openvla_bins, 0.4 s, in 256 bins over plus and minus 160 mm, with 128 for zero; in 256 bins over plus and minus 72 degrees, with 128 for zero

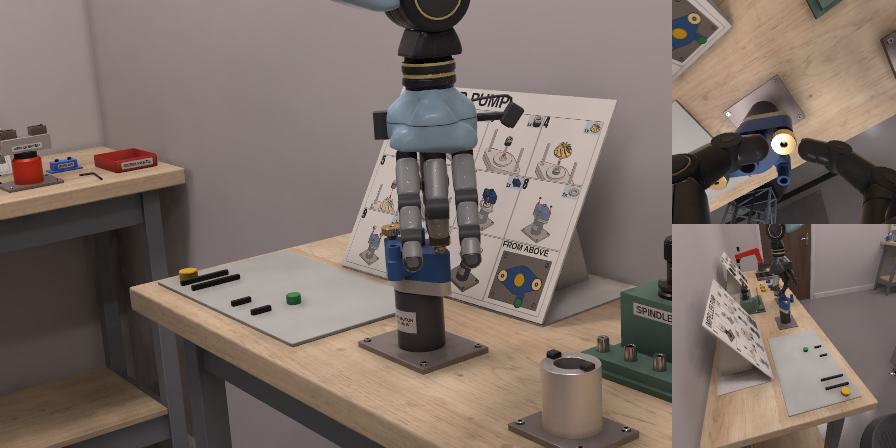R 117 17 1285, 8 97 24, -5 25 -97, 27, tips 0 -27 158, 30 124 157, 0 24 160, -30 125 157. Base. Camera 1334, -8 -97 -24

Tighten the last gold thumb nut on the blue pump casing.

128 128 128 128 128 128 27 128 132 128 128 128 128 128 124 128 128 128 128 128 128 128
